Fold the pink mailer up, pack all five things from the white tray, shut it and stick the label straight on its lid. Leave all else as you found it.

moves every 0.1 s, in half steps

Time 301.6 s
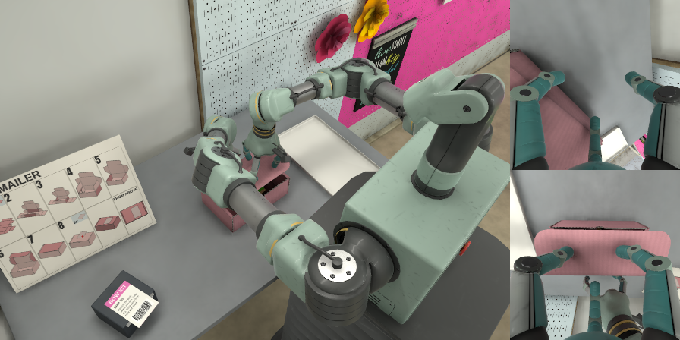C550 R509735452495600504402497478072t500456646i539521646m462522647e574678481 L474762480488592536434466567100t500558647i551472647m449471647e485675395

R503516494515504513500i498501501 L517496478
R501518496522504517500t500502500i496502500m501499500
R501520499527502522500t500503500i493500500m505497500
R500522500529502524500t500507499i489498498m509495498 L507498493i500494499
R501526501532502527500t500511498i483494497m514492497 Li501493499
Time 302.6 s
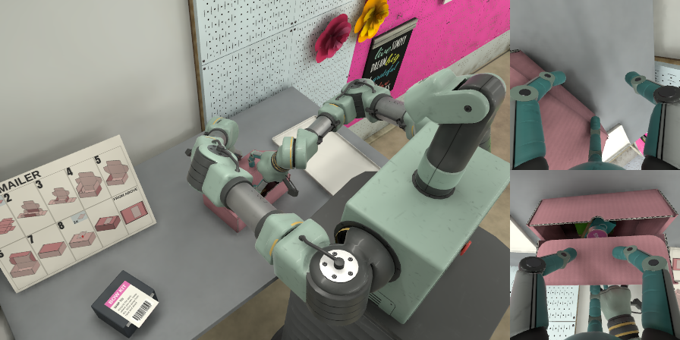C550 R509747452464584542407473474064t500461647i536518647m465520646e578692478 L476761478489593536434466567099t500558647i550473646m449472647e483673394

R504530487527500524500t500499500 Li502491499m500499499
Ri500506501
Rm502499500 L506500494
Ri499504500
Ri498503500
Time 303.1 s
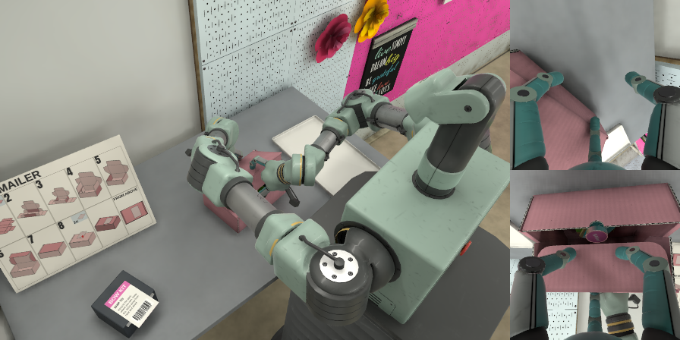C550 R510749451457576548410468471068t500460647i537522647m463521647e580699475 L476761478489593536434466567101t500558647i551470646m450471646e483673394

Rm504498500
R500498497t500501500i497501500m502500500 Li501495500
R503498503501494501500t500503500i495497499m505497499 L503504489501490499500
R510496510503484503500t500506499i492495498m508496498 L502510482501482499500e497512494
R513500510504482504500t500499500i498499499m503499500 L502512482501480499500e499516496
R514504506 L503512486i500496500
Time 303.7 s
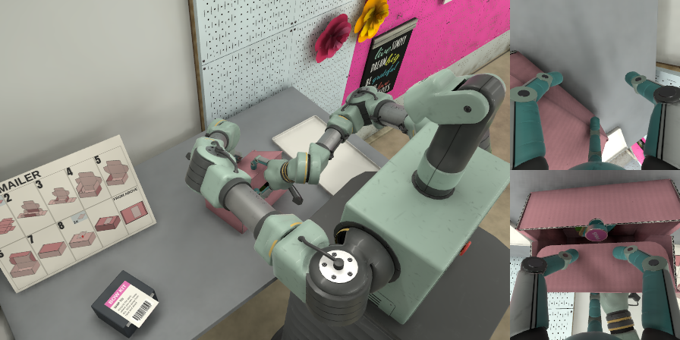C550 R511749452453575546413467464063t500462646i536518646m465520646e583698477 L475762476487593535430466562102t500558647i551469647m450471646e482673393

R513512499506494506500i499503500 Li500497500
R513518493508498509500t500498500
R511522492510500510500i498502500m501499500 L506504494i499498500
R510522490511502511500t500499500i499502500
R510522490511502509500
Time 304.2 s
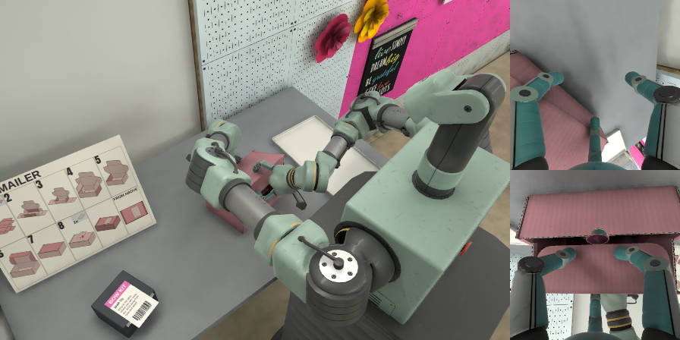C550 R513753451448570549415464461067t500459646i536520646m463522647e587702476 L475763475486593535429466561101t500558647i551470647m450471646e482673393

R507522490508502509500m502497499
R506516492506500506500i498502501 Li499498499
hold
Rm503496499
Rm504496499
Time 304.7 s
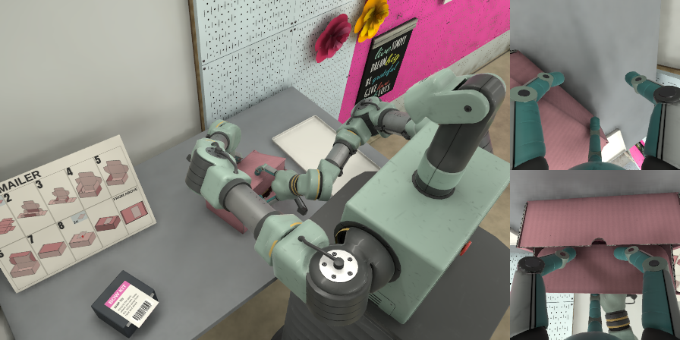C550 R514756450446566551417463460067t500459646i535520647m462522647e588706474 L475763475486593535428466561100t500558647i550470646m450471646e482674393

Ri499503500 Li500498500
Rm505496499
hold
R503494500493496490500m505495499
R507490502482490479500t500497500i501505500m503497500e498446533
R513488499469488466500t500496500i502505500m502497500e492424541 Li500499500
R516490493461492457500t500497500e482418539
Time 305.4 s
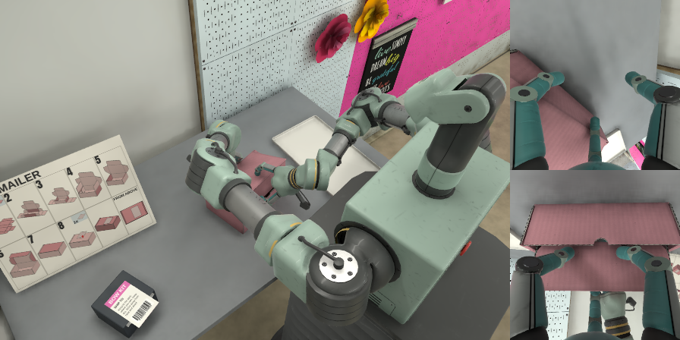C550 R515755450450575544415467458071t500457646i538522647m463522647e588700478 L475763475486593535428466561100t500558647i550471646m450471646e482674393

R520494486460496453500t500492500i507507499m496500500
R520496480462500456500t500497500i503504500m499499500
R519502479471500467500t500493500i507502500m494502500
R514508480483500483500t500498500i502498500 Lm500500501
R512518483497500497500t500496500i502499500m497501500
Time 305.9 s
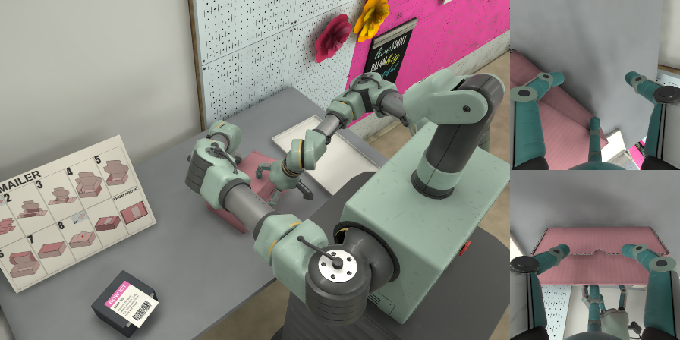C550 R519756447471592524409481463087t500450647i544526647m453525646e584690482 L476764475486593535428466561101t500558647i550470646m449471647e482674393

R510526487507500507500t500499500i500499500
R507532490510500510500m502500500
R504534493510500510500t500503500i498498500m501501500 Li500500501
R503534494507500507500t500505500i494496500m507497500
R501530496t500506500i492495499m510496500
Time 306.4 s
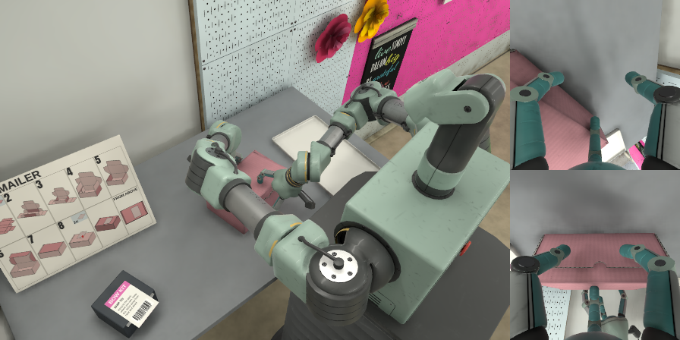C550 R520762446466589529410478462084t500452647i541524647m452526646e586696479 L476764475486593535428466561101t500558647i551470647m449471647e482674393

R499524499500500500500t500506499i492496499m511495500 Li500501500
R496518499497500497500t500506499i493496499m511495499
hold
Rt500507500i494496499m512494499
Rt500498501i504502501m504499501
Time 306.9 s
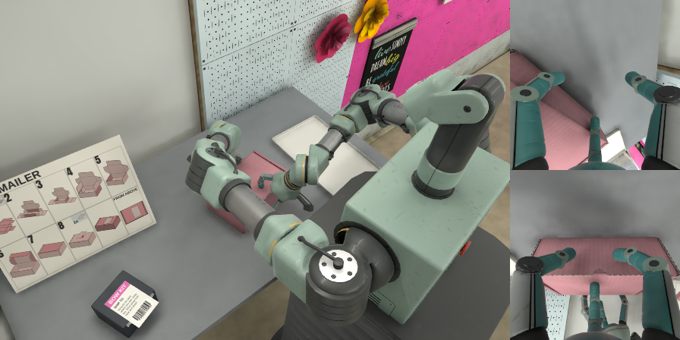C550 R519765446466590529410478462064t500461646i532518645m461522646e587698479 L476764475486593535428466561100t500558647i551471647m449471647e482674393

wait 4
Rm503500500
hold
L500496494
hold
Rm503500501
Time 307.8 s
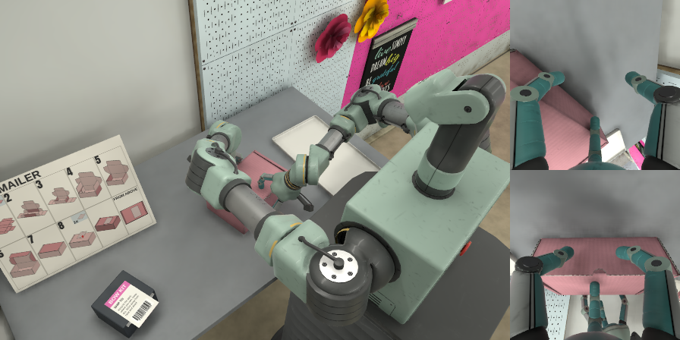C550 R519765446466590529410478462072t500456647i538522647m461522646e587698479 L476763475486593535428466561100t500558647i551471647m449471647e482674393

hold
hold
R500502500500498500500
R500504500500496500500
Rm503501500
R501502499
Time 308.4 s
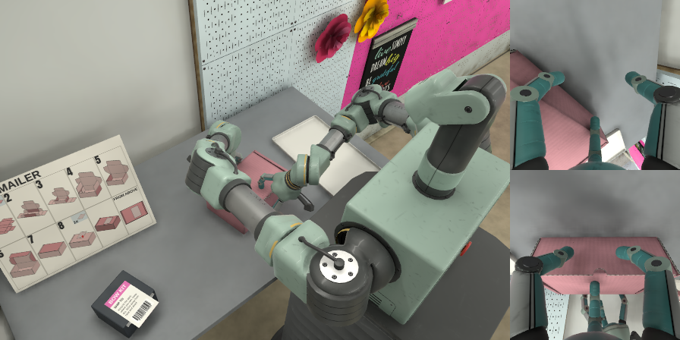C550 R519765447465589529411477461072t500456647i538522647m462522647e587698479 L476763475486593535428466561100t500558647i551471647m449471647e482674393

R501494499
R504478496499498496500t500498500i502501500m502501500
R507454493497500494500
R510436487496500493500t500499500i501501500m499500500
R510444487m498500500
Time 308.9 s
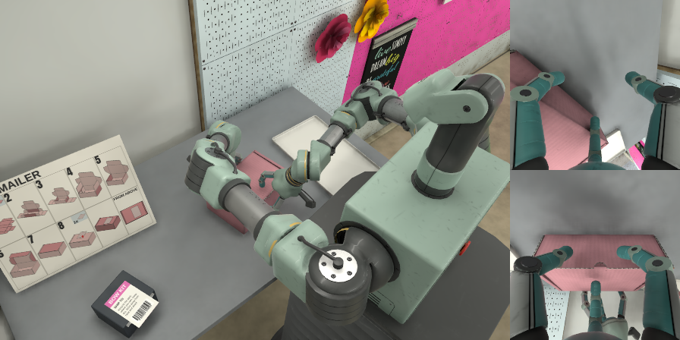C550 R520760446467590527410479461073t500455647i539522647m463523647e587695480 L476764475486593535428466561100t500558647i551471647m449471647e482674393

hold
hold
Rm499500500
hold
hold
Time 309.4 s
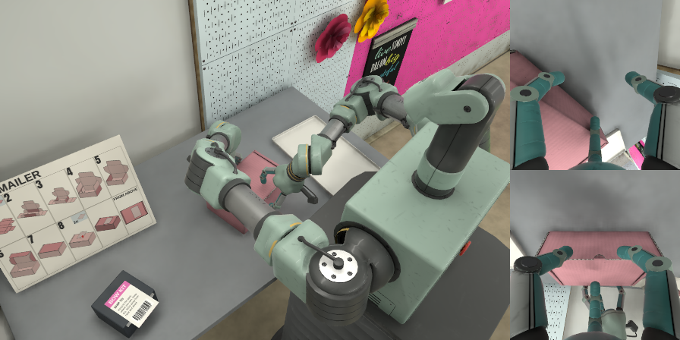C550 R521756445468591526410480461074t500455647i539523647m461523647e586692481 L476763475486593535428466561100t500558647i551471647m449471647e482674393

R510478519496492501500t500508500i493496500m507495500 L485454493500494500500
R519460546490484501500t500512500i490494500m510494500 L468414484500486497500t500496500i497501500m503502500
R529440587483474500500t500512500i490494500m511494500 L450380460503466492500t500489500i491505500m509505500
R531430615477464497500t500503499i496498499m504498499 L447380431506446486500t500489500i491505500m509505500
R519440632472456494500t500512497i485491495m515491495 L452404405509430480500t500492500i491506500m510506500e432388435
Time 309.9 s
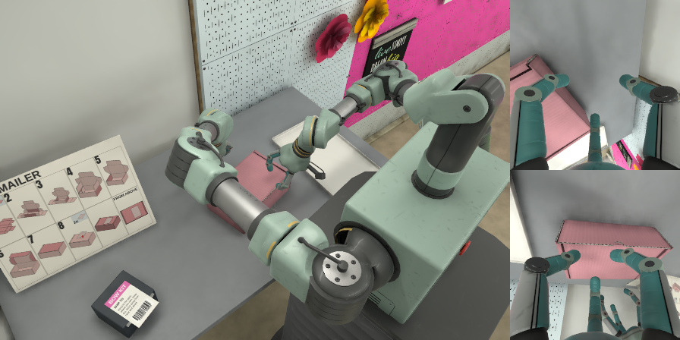C550 R525750456467593516415478453051t500467646i530517647m471517647e600684487 L469749471484593534419468549085t500549647i544474647m456475647e474661388

R504454636470452493500t500505500i496498500m505497500 L461434388512420475500t500495500i490506500m510506500e432412424
R487472636469452491500t500503501i498499501 L466458374513412470500t500489500i490506500m510506500e432436413
R474486634469452491500t500499501i502501502m497502502 L468476361515406469500t500488500i489506500m511506500e425470394
R469494628470454493500t500509497i488493496m511493495 L467484351516400471500t500488500i490506500m510505500e425484380
R470498607475458494500t500501500i500499500m501499500 L467490340519398473500t500494499i495503499m505503499
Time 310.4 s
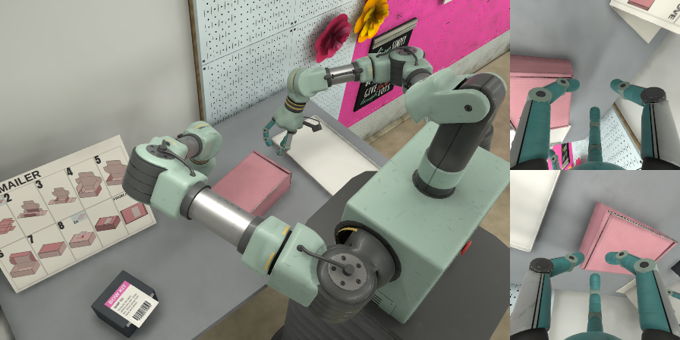C550 R522745485475595484433471432030t500476645i520511645m481511644e608674491 L461740444481593532402485485050t500533647i529484647m472483647e459648369

R479500582480466497500t500507498i492495497m509495497 L467494334522396476500i497502499m503502499e434508360
R489498547487478498500t500497502i504503503m495503503 L473498328524396479500t500493498i492505497m508505497e441524354
Ri503502502 L476500329526396481500t500499500i499500500m501501500e450534348
L474502327529396481500t500496499i494503498m506503498e460532341
R500496500 L468502324530396482500t500501501i502498501m497498501
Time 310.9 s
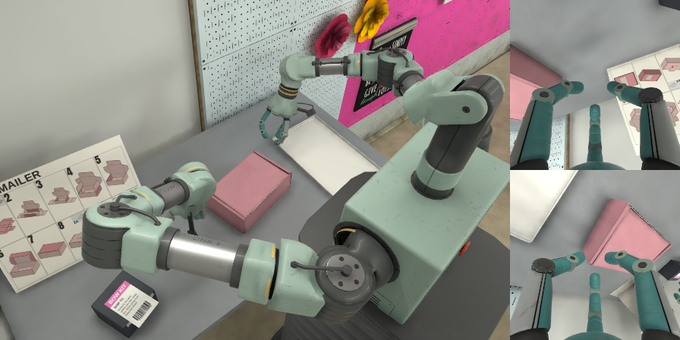C550 R521745493479594474441466427035t500474647i522513647m478513647e601675490 L454740411471591531435505424039t500529646i523487645m477487645e448651340

L464502323533398482500t500501501i502499501
L461504323534400483500
L460504324537400484500
L463504327538400485500
L466504327541400485500
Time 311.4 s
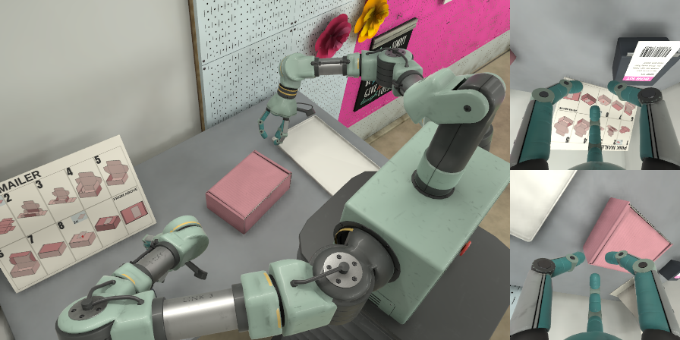C550 R520745493479594474441466427036t500474647i523513647m477513647e600675490 L447741380462588529492528405044t500530647i526485646m474485646e448658303

L477508333547402488500t500496500i497502500m503502500
L495518349555406494500t500495499i494503499m505503499
L517532372562412501500t500499500i499500500m500500501
L540548403568424509500t500496499i496502499m504502499
L555558433569438517500t500500501i501500501m500500501
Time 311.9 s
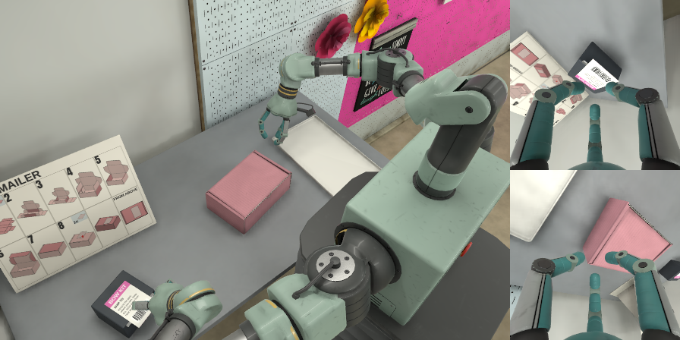C550 R520745492479594474441466427036t500474647i523513647m477513647e600675490 L446747350443576533548563439036t500526646i522487646m477487646e460666274

L550572460569454525500e504592524
L538584479567468532500e498616552
L527570493552482528500
L518540499532492519500
L513514499
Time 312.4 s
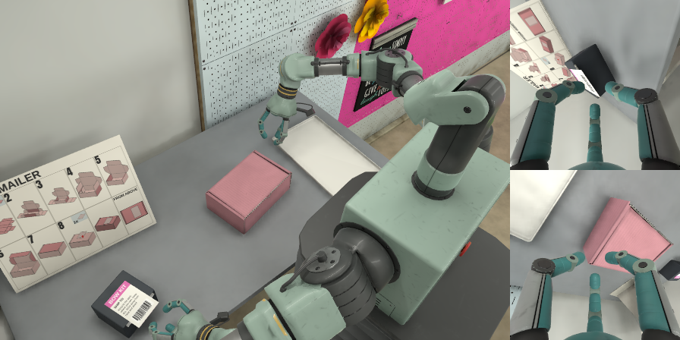C550 R520746493479594474441466427036t500474647i523513647m477513647e600675490 L452760346426551543544586473037t500526647i523487647m477486647e461684279

hold
hold
hold
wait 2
L501498501
R504498499 L503498503
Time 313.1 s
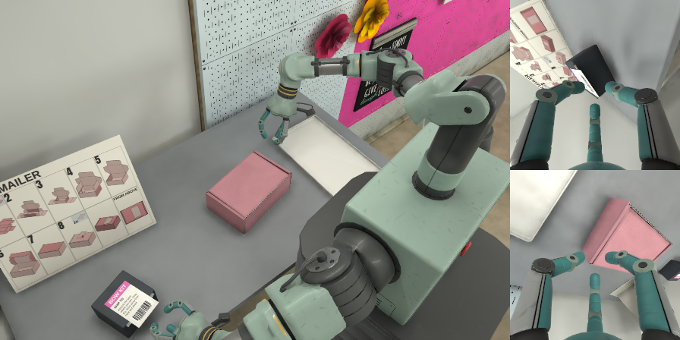C550 R520745493479594474441466427036t500474647i523513647m477513647e600675490 L452760346425550544543587475037t500526647i523487647m477486647e461685280

hold
L503498503
R503498500
hold
hold
hold
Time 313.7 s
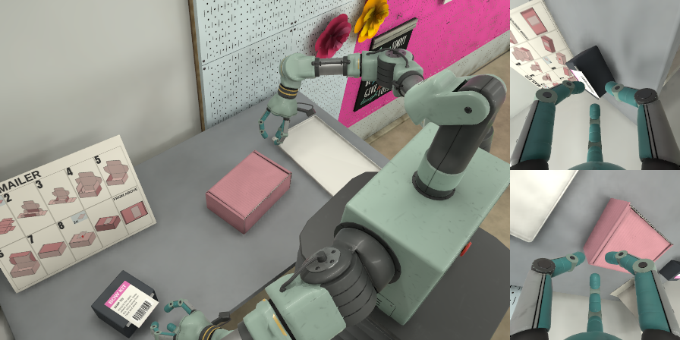C550 R520746493479594474441466427036t500474647i523513647m477513647e600675490 L452760347425550544543586475037t500526647i523487647m477486647e461686280

L473500507e500492494
L445504515t500498499i499501499m501501499e500488492
L428506523t500495498i494503498m505503498
L430506526t500497500i497501500m503502500
L443502525t500497499i496502499m503502499
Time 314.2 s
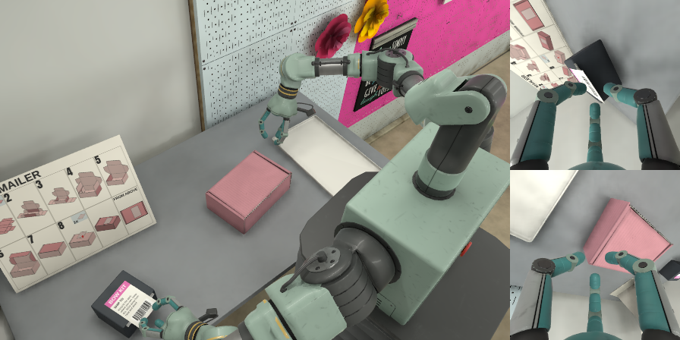C550 R520746493479594474441466427036t500474647i523513647m477513647e600675490 L443761350425550544543587475030t500523646i520489646m480488646e461684280

L459500518t500494498i493504497m507504497
L474498511t500500501i500500501m500500501
Lt500502501i502499501
Lm497498502
Lt500496500i498501500m502501500
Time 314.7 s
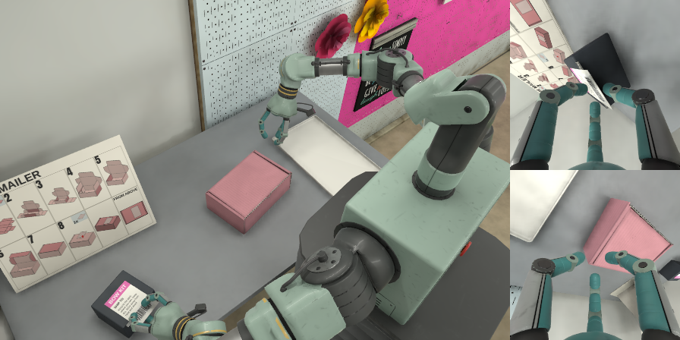C550 R520746493479594474441466427036t500474647i523513647m477513647e600675490 L437762352425550544543586475028t500523647i519489646m481489647e460683281

L501496499i496502500m504503500
Lt500495500
Lt500495500i496502500m504502500
Lt500495500i496502500m505502500
Lt500495500i496502500m505502500
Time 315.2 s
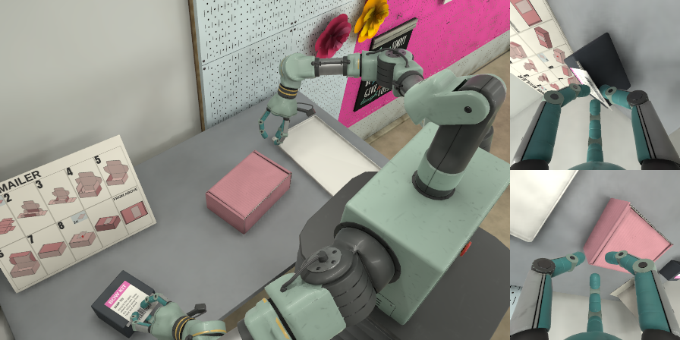C550 R520746493479594474441466427036t500474647i523513647m477513647e600675490 L437762352425550544543586475017t500516647i514491646m485492647e460683281

Lt500495500i496502500m504503500
Lt500495500i496503500m505503500
Lt500495500i496503500m505503500
Lt500495500i496503500m505503500
Lt500495500i495503500m505504499
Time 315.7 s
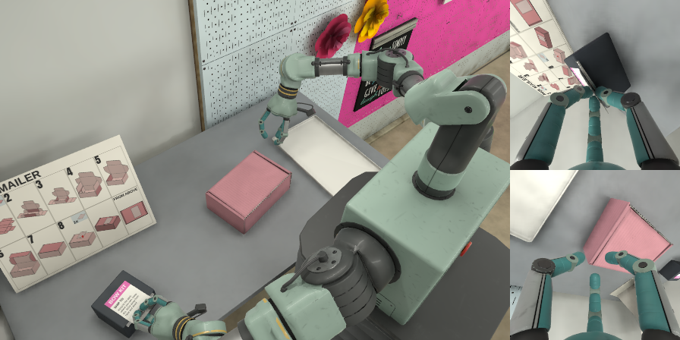C550 R520746493479594474441466427036t500474647i523513647m477513647e600675490 L437761352425550544543587475005t500509647i510494647m491494648e460683281

Lt500499499i495504499m503503499
Lt500496498i497503498m505504497
Lt500491495i493506494m509507494
Lt500487493i489508492m514509491
Lt500487493i486509491m515510490
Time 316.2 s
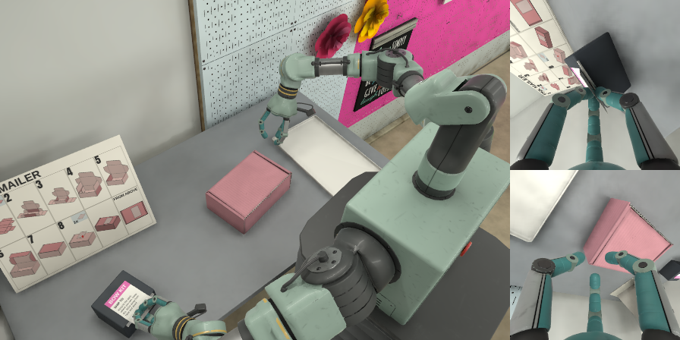C550 R520746493479594474441466427036t500474647i523513647m477513647e600675490 L437761352425550544543587475001t500508647i507494647m494494647e460683281

hold
L503498500501500499500
L503494497i487509491
L504486499
L513460507497500497500
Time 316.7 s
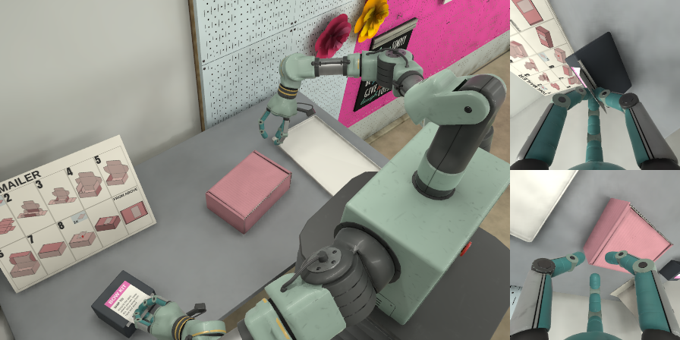C550 R520746493479594474441466427036t500474647i523513647m477513647e600675490 L437761352425550544543587475000t500507646i506495646m495495647e460683280

L527434522496502496500
L552422559497504494500e484488524
L571426599497506494500e472516566
L586442631499508496500e466548611
L594456646497508497500e471572640
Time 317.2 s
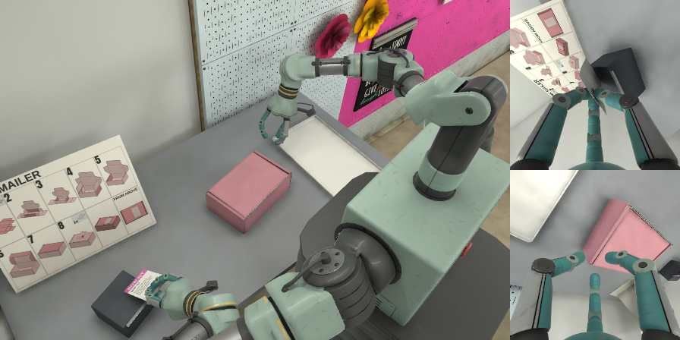C550 R521745492479594474441466427036t500474647i523513647m477513647e600675490 L446749365428553545546585473000t500507646i506495646m495495647e457683286

L598462650497508497500e484584658
L601464653499508499500e498588667
L603464651499508499500e515588673
L605464651499508499500e530586674
L608468649499508499500e549584673
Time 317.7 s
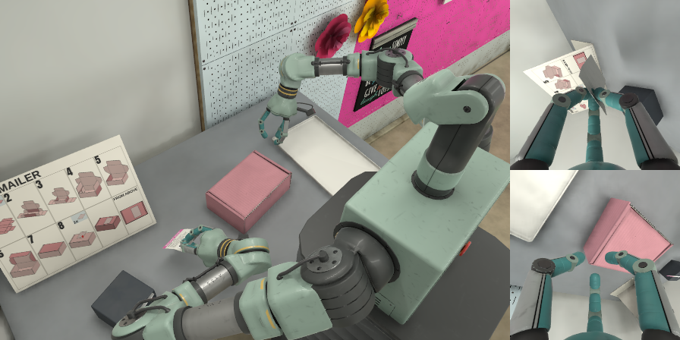C550 R520746493479594474441466427036t500474647i523513647m477513647e600675490 L465742395431555548546583469000t500507646i506495646m495495647e457700318

L611470649500510500500e571590662
L611470649500508500500
L608468649500508500500
L607476650499506499500e597542657
L603488651499506499500e591512657
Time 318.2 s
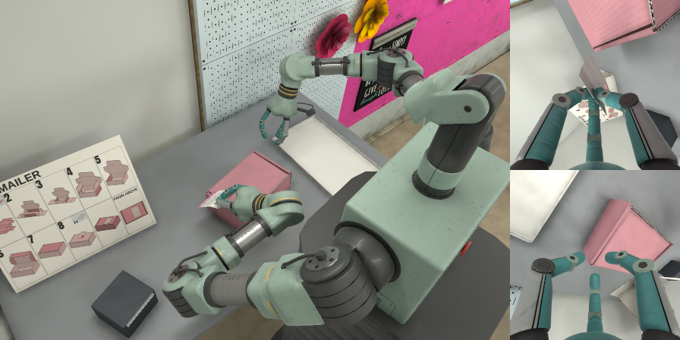C550 R521746493479594474441466427036t500474647i523513647m477513647e600675490 L484738422434556551544583466000t500507646i506495646m495495647e473716349

L601502650e587490653
L598510644500502497500e584476644
L592512631e580466628
L579512613
L554506576
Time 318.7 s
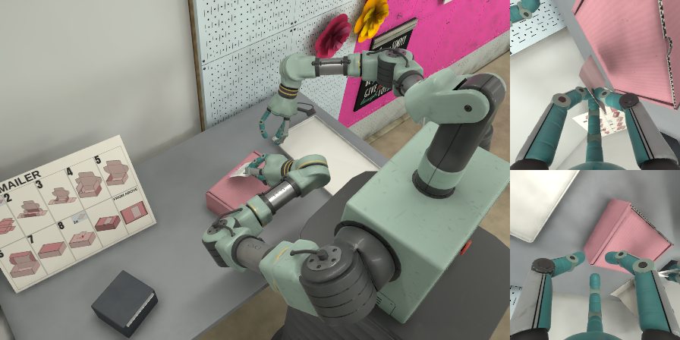C550 R521746493479594474441466427036t500474647i523513647m477513647e600675490 L505739454435557551545582465000t500507646i506495646m495495647e491714377

L529502539
hold
hold
L500498497
L500498497500502500500
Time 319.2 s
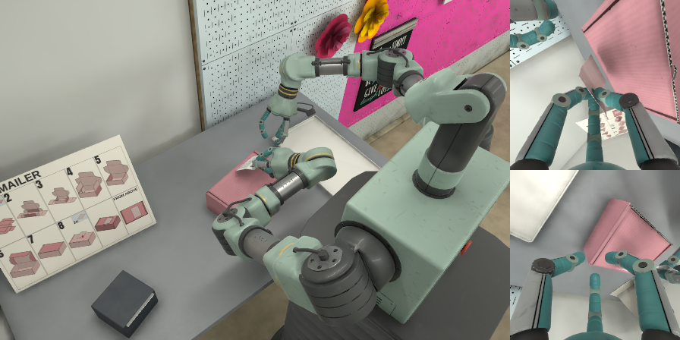C550 R521746493479594474441466427036t500474647i523513647m477513647e600675490 L508740459436557551545582465000t500507646i506495646m495495647e495712381

hold
hold
L499508501
R496496493 L496520504
R481498477506500494500 L499528501
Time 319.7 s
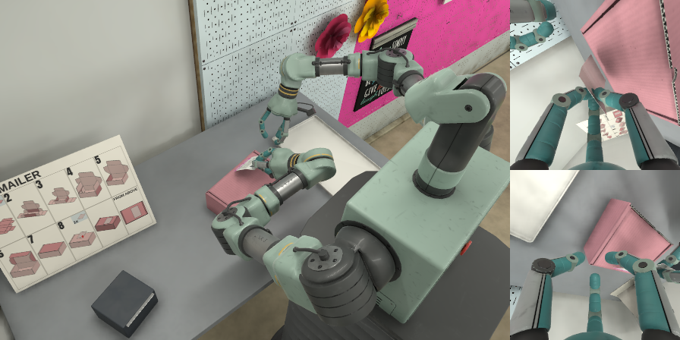C550 R521746493479594474441466427036t500474647i523513647m477513647e600675490 L508741460436557552545582464000t500507646i506495646m495495647e495712381

R461500457513500490500 L504532496503502503500
R436502428520500483500 L511536489507502507500e507508499
R418504407529500478500 L516540482511500514500e516516496
R405508391533500474500 L519542479515500519500
R404516387534500475500 L520542480518500521500
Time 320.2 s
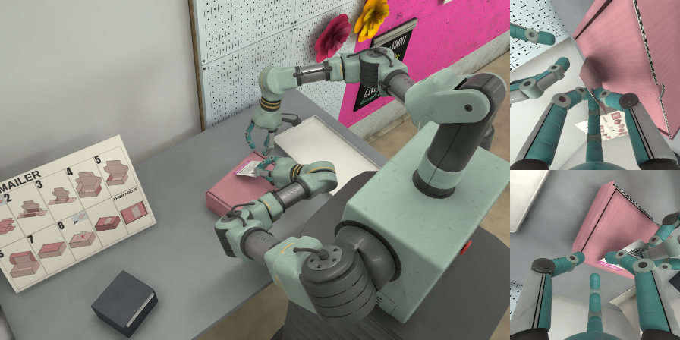C550 R511747483488598484438480424036t500474647i523513647m477513647e584673486 L509748459434552554541585467000t500507646i506495646m495495647e497714380

R425538403527500479500 L517540483517500520500
R450556426521500485500 L514534486515500519500
R475560454 L511522492
R490552476
R497540489
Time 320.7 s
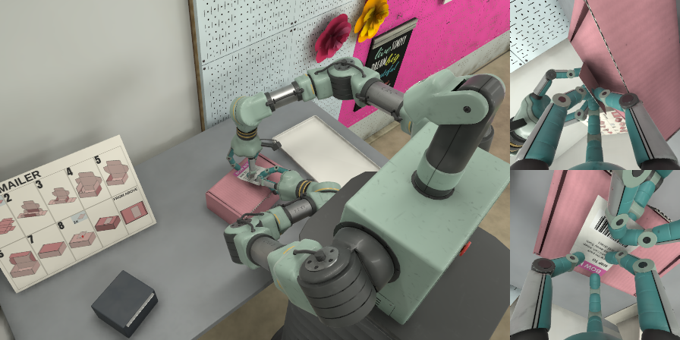C550 R499757467500600500437500422036t500474647i522513647m477513647e565676477 L512755457428538558530592476000t500507646i506495646m495495647e501719379

R500532492
R502524493
Ri504503502
R504516496i505504503
Ri507505504
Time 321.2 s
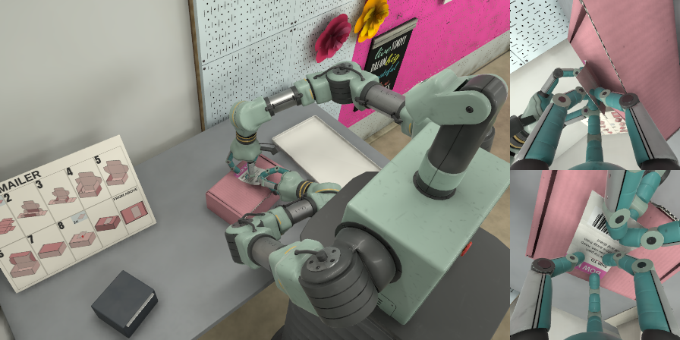C550 R498759467499600500437500422033t500474647i519510644m478512646e565678476 L512755457428538558530593476000t500507647i506495646m495495647e502719379

Rm499502501
Ri508506504
Ri509507505m498503501 Li488508492m513509491
Ri510507505 Lt500494496i492506494m508506494
Rt500499500i511508505 Lt500503499i501501499m498501498
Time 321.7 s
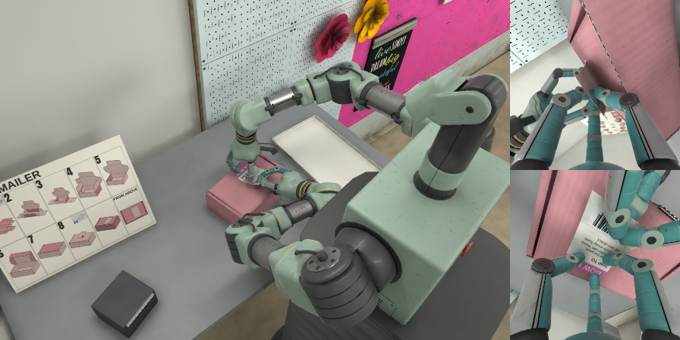C550 R498759467499600500437500422033t500474646i519511644m478512646e565678476 L512755457428538558530592476000t500507647i506495646m495495647e501719379

Ri511508505m498503501 Lt500509500i507497500m491497500
Ri512509505 Lt500508500i508496501m491496501
Rm497503502 L501500496t500507499m493496501
Ri513510505
Rt500498501m496504502
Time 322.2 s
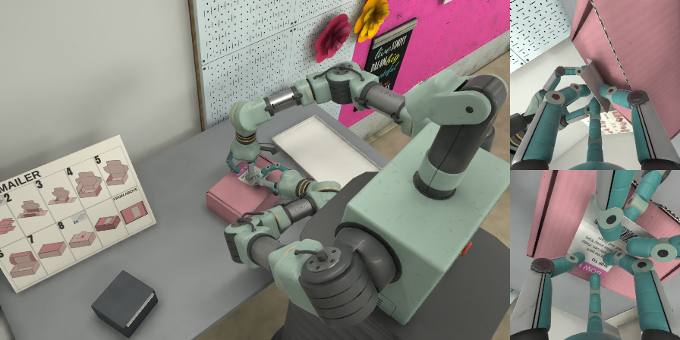C550 R498759467499600500437500422033t500474646i520511645m479513646e565678476 L512754457428538558529593476016t500516647i514492647m486492647e501718379

Ri514511506 L504506493t500503500
Ri515511506m495504503 L509506489t500503500
L514506483
Rt500498501i516512505 L522506479t500502500e514522483
Ri516512505m494504502 L526506475e520528478
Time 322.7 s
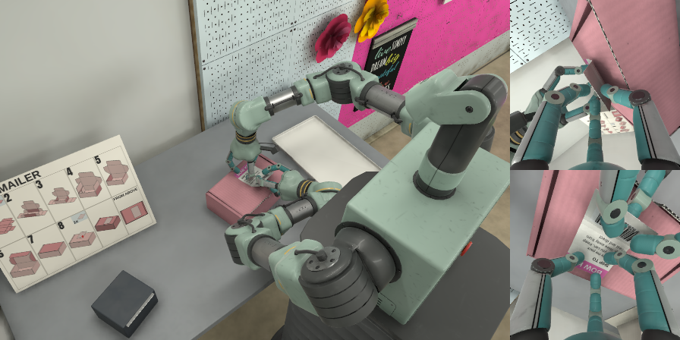C550 R498759467499600500437500422034t500473647i521511646m479513646e565678476 L512754456428538558530592476019t500519647i515492647m486492647e502720378

Rm493503502 L531506472e524534476
L536504471t500499499e529534475
Ri511511504m494501502 L541500468
Ri506509503 L546494467t500497499
Rt500501500i501507502 L549484464499500499500e539538468
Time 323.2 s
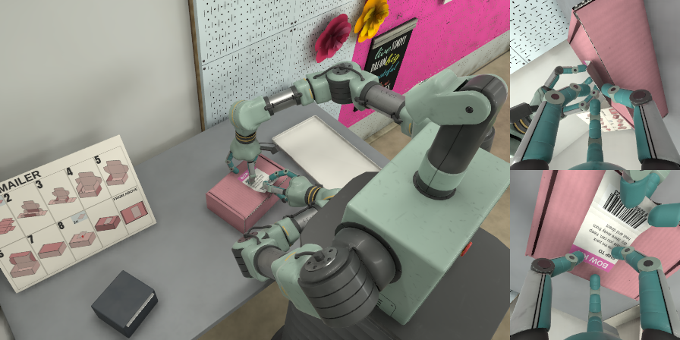C550 R498759467500600499437499422046t500472647i533517649m475514647e565678476 L519755451428538558530592476019t500519647i515492647m485492647e507726373

Rt500504499i493499498m503498499 L542480465496500496500t500498500e536536468
Rt500507498i487494496m509495497 L527484474
Rt500500499i490496498m502499500 L513490485
Rt500497500i490496498m502499500 L504494493
Ri494498500
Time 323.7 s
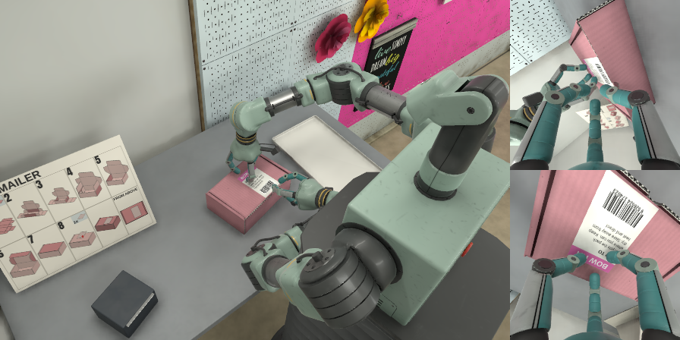C550 R498759467499600500437499422035t500477645i525514646m479512646e565678476 L525752447429541558531591474018t500517647i515492647m485492647e512731369

Rt500496502m498502501
Rt500496502m498503502
R506512500500500500500t500495502
R506508500501500507500t500495502m497504502
R507504502501500516500t500494502
